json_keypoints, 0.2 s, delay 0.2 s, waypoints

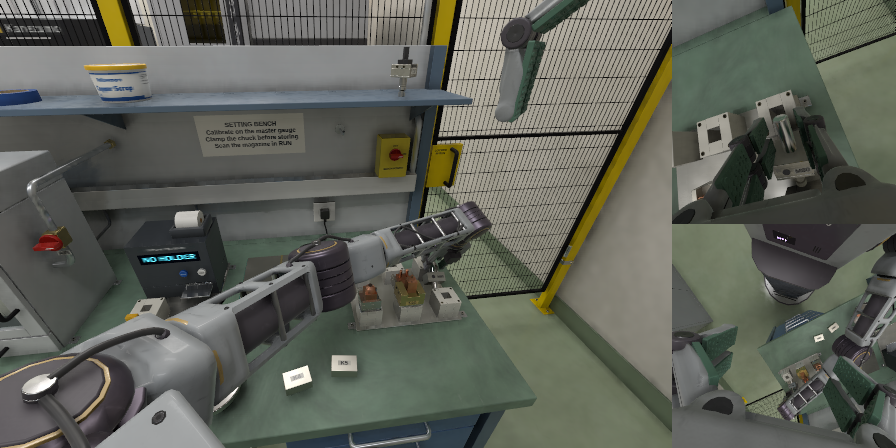R 351 28 611, 0 0 -100, 0 100 0, 112. L 833 246 98, 33 35 -88, 69 -73 -4, 36. Camera 99 56 653, 67 52 -52, 61 -79 0
{"right": {"points": [351.4, 27.7, 731.0, 351.2, -38.4, 611.1, 351.1, 93.5, 610.9]}, "left": {"points": [793.9, 204.0, 203.3, 852.1, 225.6, 96.8, 813.8, 266.3, 98.8]}}

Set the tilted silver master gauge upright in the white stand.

{"right": {"points": [351.1, 28.0, 731.7, 351.1, -38.0, 611.7, 351.0, 93.9, 611.6]}, "left": {"points": [796.3, 208.9, 189.7, 856.0, 230.5, 84.1, 817.8, 271.4, 85.7]}}
